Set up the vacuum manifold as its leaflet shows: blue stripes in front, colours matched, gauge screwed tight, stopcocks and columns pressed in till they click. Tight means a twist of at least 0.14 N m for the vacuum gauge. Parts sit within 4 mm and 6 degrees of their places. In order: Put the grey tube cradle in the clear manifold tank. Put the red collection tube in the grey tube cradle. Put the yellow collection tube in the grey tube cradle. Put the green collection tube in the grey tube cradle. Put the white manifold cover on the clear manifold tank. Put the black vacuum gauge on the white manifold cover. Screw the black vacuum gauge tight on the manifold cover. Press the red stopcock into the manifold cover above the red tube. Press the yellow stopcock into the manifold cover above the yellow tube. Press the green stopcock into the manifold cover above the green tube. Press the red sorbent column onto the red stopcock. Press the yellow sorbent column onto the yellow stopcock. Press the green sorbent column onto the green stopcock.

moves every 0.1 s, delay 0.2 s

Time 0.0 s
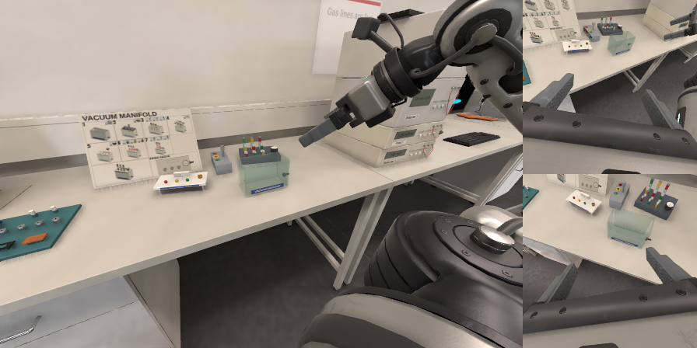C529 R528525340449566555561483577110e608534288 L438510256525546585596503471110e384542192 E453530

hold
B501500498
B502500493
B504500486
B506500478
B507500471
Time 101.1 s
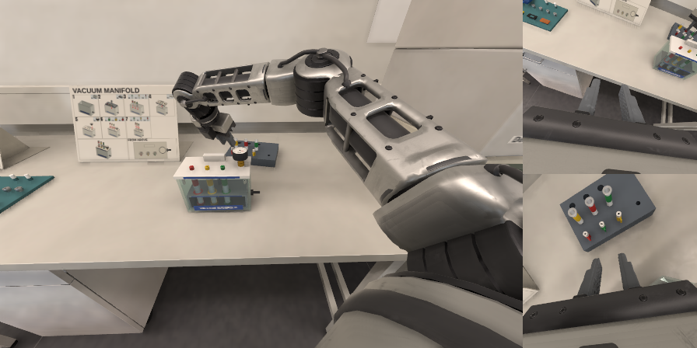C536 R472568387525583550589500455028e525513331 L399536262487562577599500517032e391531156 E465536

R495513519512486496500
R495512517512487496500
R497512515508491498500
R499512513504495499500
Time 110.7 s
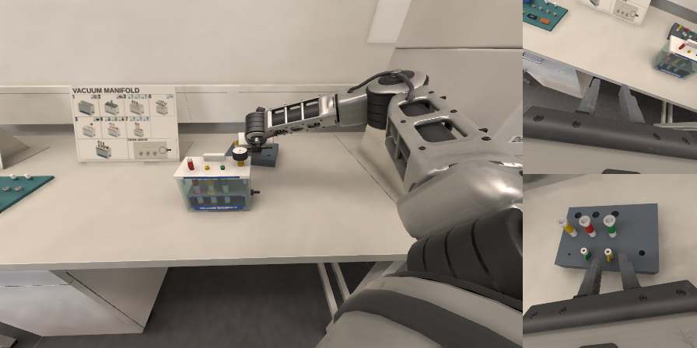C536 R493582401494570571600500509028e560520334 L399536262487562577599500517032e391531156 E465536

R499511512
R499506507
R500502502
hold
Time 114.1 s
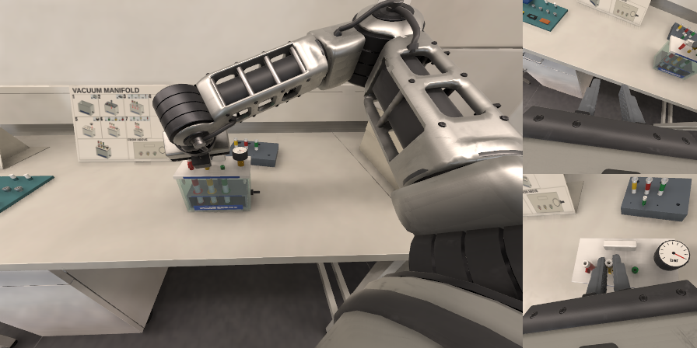C536 R464556346481569570596500527011e541500329 L399535262487562578599500517032e391531156 E465536

R499505500
R500506500
R500506500
R500506500
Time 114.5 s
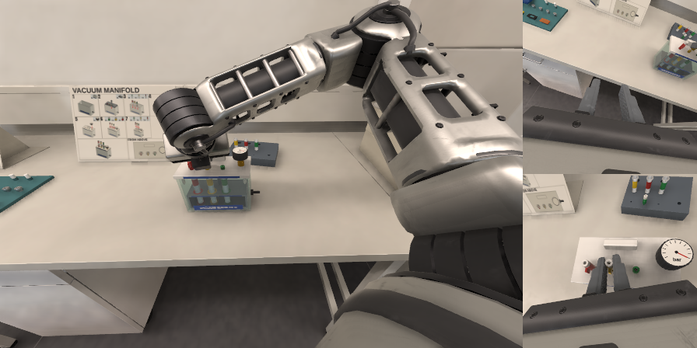C536 R464558346481569570596500527011e541501329 L399535262487562578599500517032e391531156 E465536

R500506500
R500506500
hold
hold
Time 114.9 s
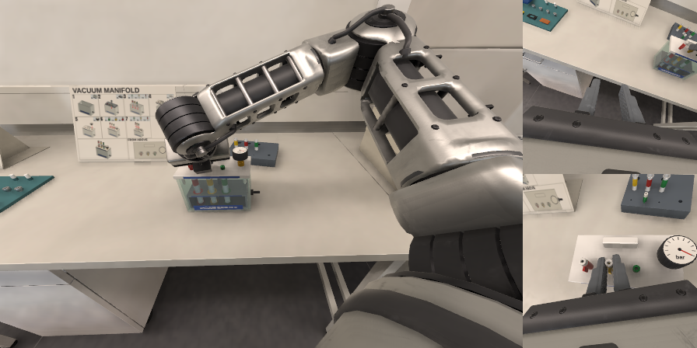C536 R464560346481568570596500527011e540502330 L399535262487562578599500517032e391531156 E465536

R500506500
hold
R500506500499500499500
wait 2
R500501501500500500500
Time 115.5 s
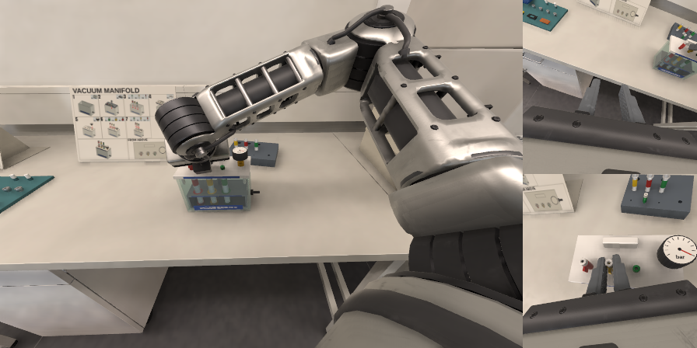C536 R464560346481568571596500526011e540502330 L399535262487562578599500517032e391531156 E465536

hold
hold
hold
R500500500
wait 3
R500500500500500500514
R500500500500500500513
hold
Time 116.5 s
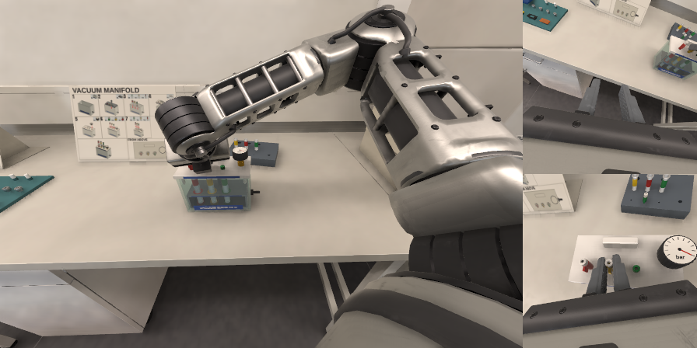C536 R464560346481568570596500526011e540502330 L399535262487562578599500517032e391531156 E465536

hold
R500499499
R502495492
R504490485500501500500
R506484483499504499500
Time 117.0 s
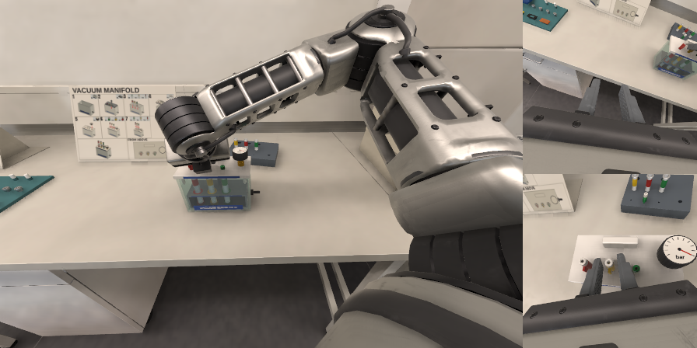C536 R464560345481569570596500526024e540502329 L399535262487562578599500517032e391531156 E465536

R507482490498506499500
R508486515498508500500
R509494539498508500500
R510500552499506500500
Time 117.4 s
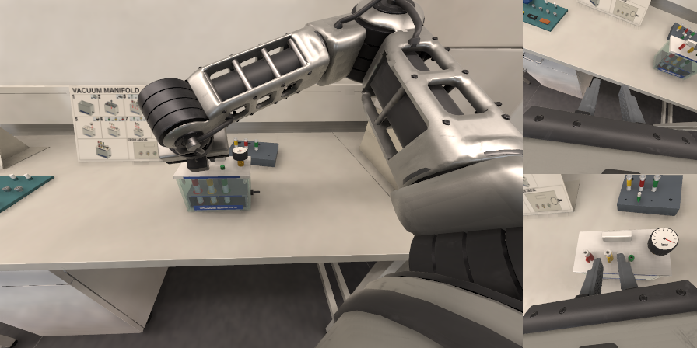C536 R466553340485569570598499522024e540498328 L399535262487562578599500517032e391531156 E465536

R509503553500505500504e513509504
R509506552500504500500e509509504
R509510552500504500500e507512505
R511517550500504500500e503515506
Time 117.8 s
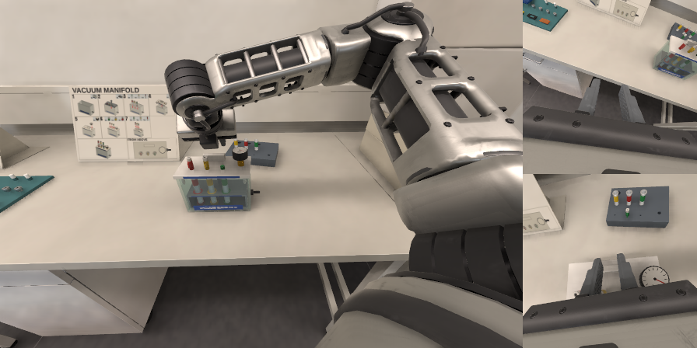C536 R470552359492571570599500512024e546502329 L399535262487562577599500517032e391531156 E465536

R511524547501505500500e500517507
R512531542501506500500e497518507
R513536537501506500500
R512537533502506500500
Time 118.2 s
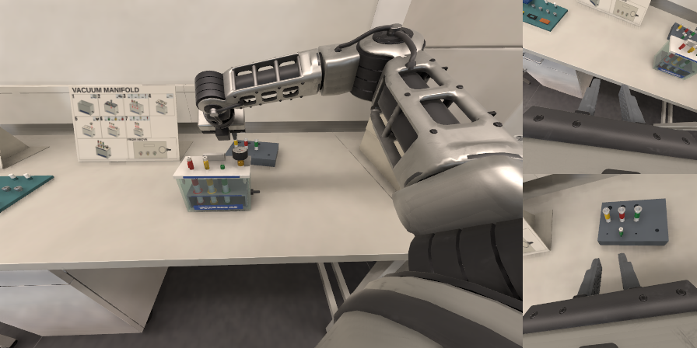C536 R475559380497571570600499505028e547508332 L399535262487562578599500517032e391531156 E465536

R511535530501506500500
R507528523501504500500
R503519515
R501509507
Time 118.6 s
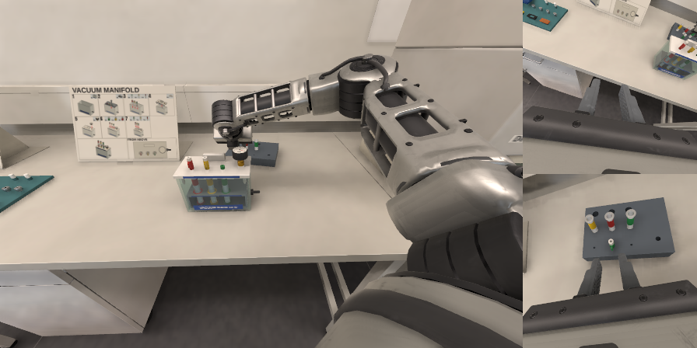C536 R481574395504570571600499495028e544516335 L399535262487562577599500517032e391531156 E465536

hold
hold
hold
R499504507500500501500
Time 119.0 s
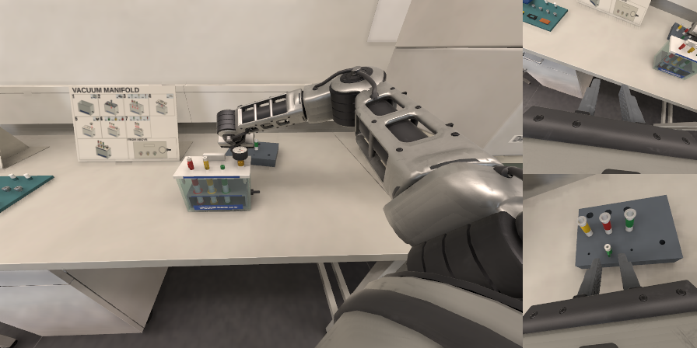C536 R482579399505570572600499494028e543519335 L399535262487562578599500517032e391531156 E465536

R499509515
R500513517500499501500
R501514516
R501513514
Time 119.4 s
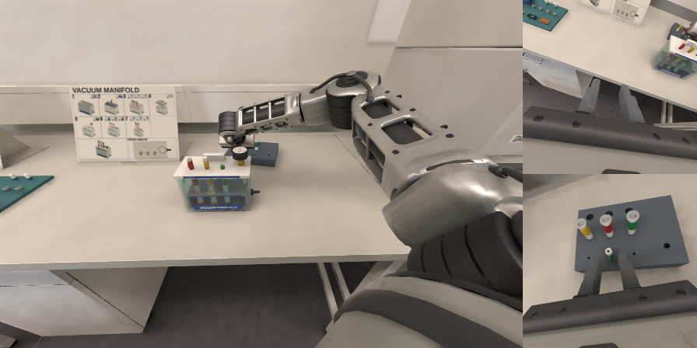C536 R481582403504570571600500494028e542521336 L399535262487562577599500517032e391531156 E465536

R500511511
R500506507
hold
hold
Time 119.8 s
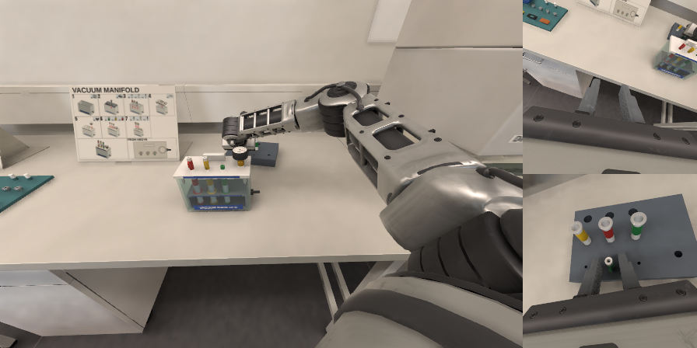C536 R482587409503570572600500495028e540525336 L399535262487562577599500517032e391531156 E465536

R500499500500500500472
hold
R500500500
hold
hold
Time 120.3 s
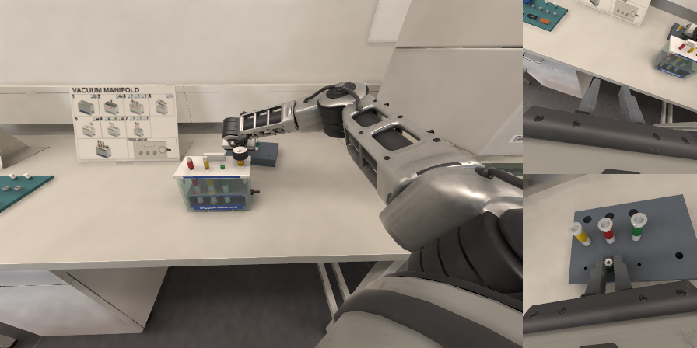C536 R482587409503570572600500495011e539525336 L399535262487562578599500517032e391531156 E465536

hold
R500490499
R499479497e503486498
R498470488
R497466479500499500500
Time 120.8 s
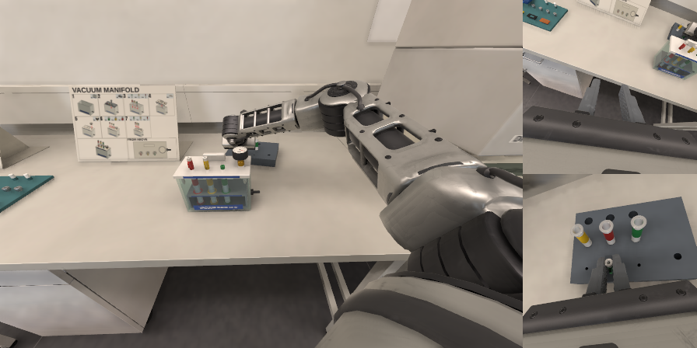C536 R482584409503570572600501495011e540525336 L399535262487562577599500517032e391531156 E465536

R496463471500497500500
R496463466500497500500
R496465462500497500500
R496467460500497499500
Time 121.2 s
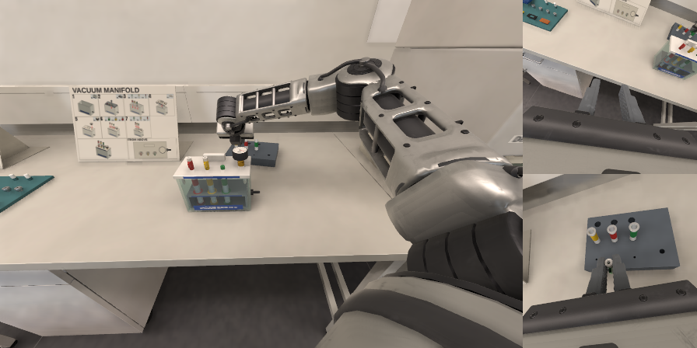C536 R480570399501570572600501498011e544516335 L399535262487562577599500517032e391531156 E465536

R497470458499497499500e510480492
R497474455499496500500e509481492
R497478453500496500500e508484493
R496483451500496500500e504485493
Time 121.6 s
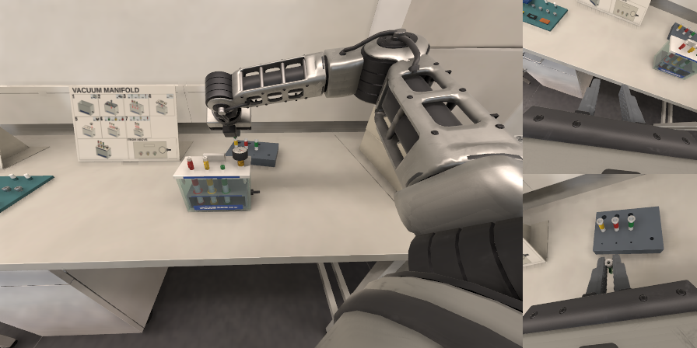C536 R479556381498570572600500503011e550508332 L399535262487562577599500517032e391531156 E465536

R495490450500495499500
R494497449499495499500
R494505453499495500500
R494511461500495500500
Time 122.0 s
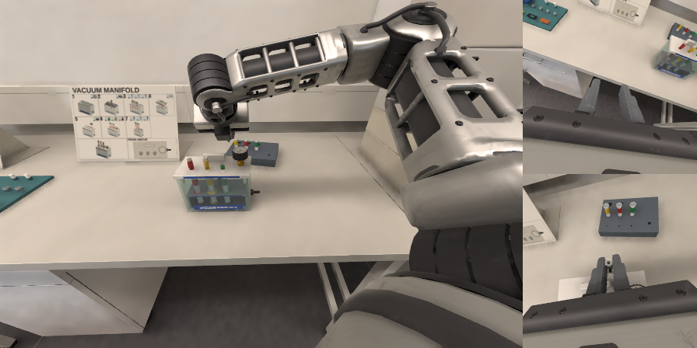C536 R477550360493569572599500510011e552501329 L399535262487562577599500517032e391531156 E465536

R496516475
R497517488
R499511496499500500500
hold
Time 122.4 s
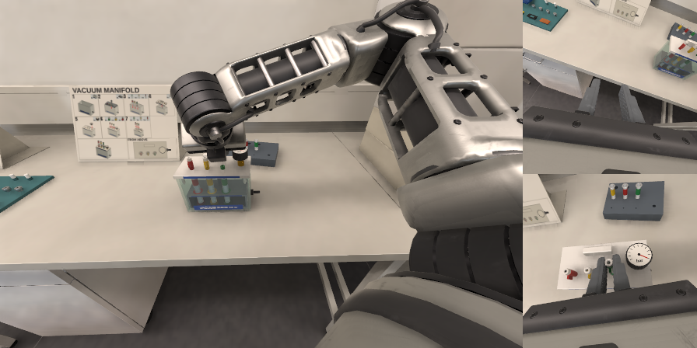C536 R475554346489569571599500515011e548500329 L399535262487562578599500517032e391531156 E465536

hold
hold
R500502500500501500500
R500505500500504500500
R499506500500505499500
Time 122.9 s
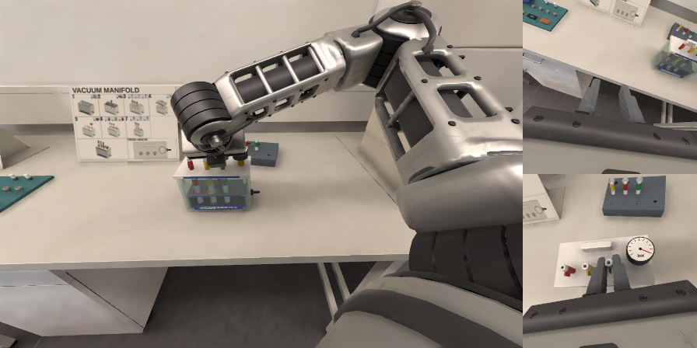C536 R475556346489570571599500515011e547501329 L399535262487562578599500517032e391531156 E465536

R500506500
R500506500
R500505500
R500505500
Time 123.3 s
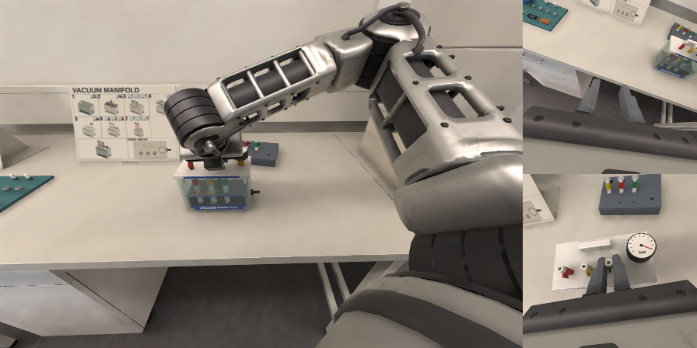C536 R474558346493570571599499510011e544502329 L399535262487562577599500517032e391531156 E465536

R500506500
R500507500
R500507500499500500500
hold
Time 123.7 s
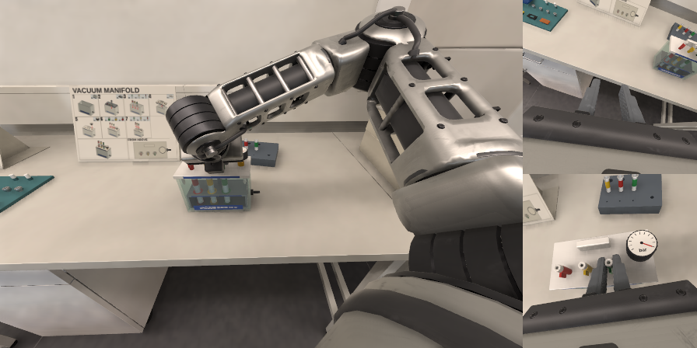C536 R474560346493569572599500510011e544502330 L399535262487562578599500517032e391531156 E465536

R500506500
hold
hold
R500501501500500500500
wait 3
R500500500500500500500
hold
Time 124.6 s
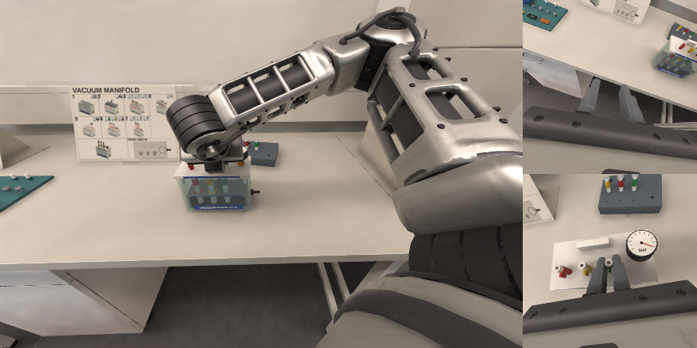C536 R474560346493569572599500510011e544502330 L399535262487562578599500517032e391531156 E465536

hold
hold
R500500500500500500515
R500500500500500500513
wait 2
R500499498
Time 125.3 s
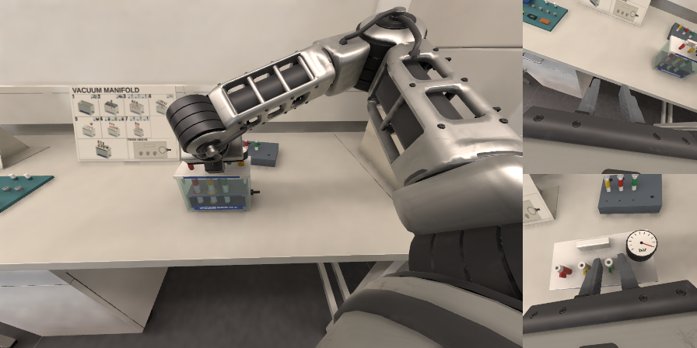C536 R474560346493570571599500510024e544502330 L399535262487562578599500517032e391531156 E465536

R501495491
R502488488
R504480498
R505477514
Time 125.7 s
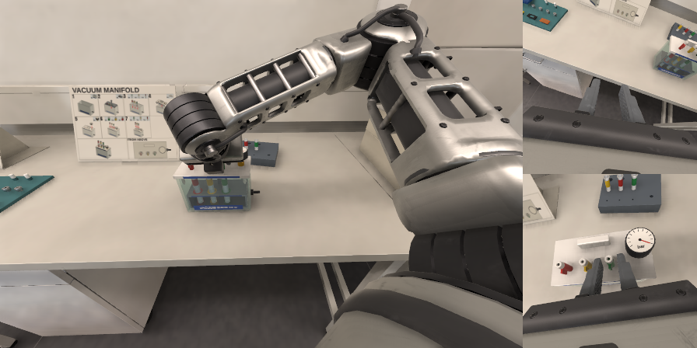C536 R475558343492570571599500511024e544502329 L399535262487562577599500517032e391531156 E465536

R505482534
R505490548501501500500
R506500554502501500500e514510503
R506509554502500500506e511512504
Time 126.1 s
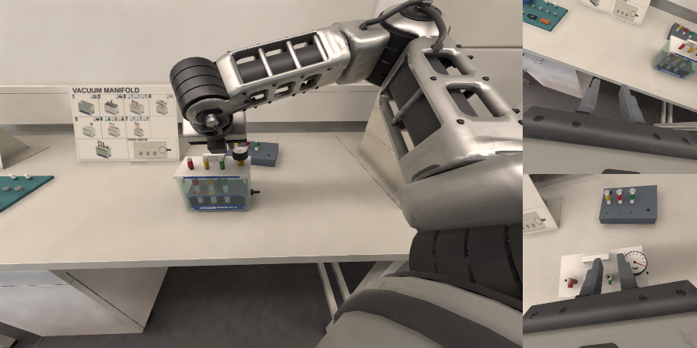C536 R477550352493569572599500510024e549500329 L399535262487562578599500517032e391531156 E465536

R506516553502500500500e507514505
R506521552
R506525549502500500500
R507528547
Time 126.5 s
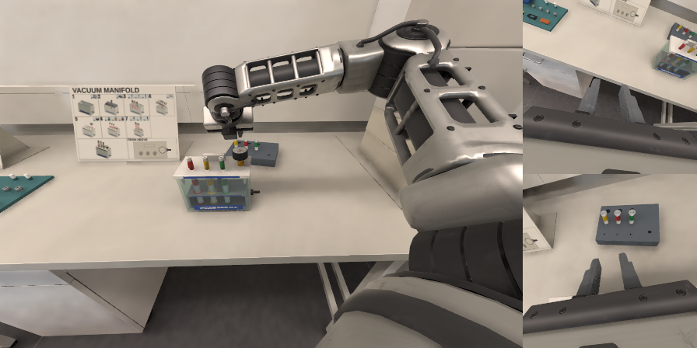C536 R479554375494568573600500509030e554505330 L399535262487562578599500517032e391531156 E465536

R507532545502500501500
R507534544
R507535541502500500500
R506532537
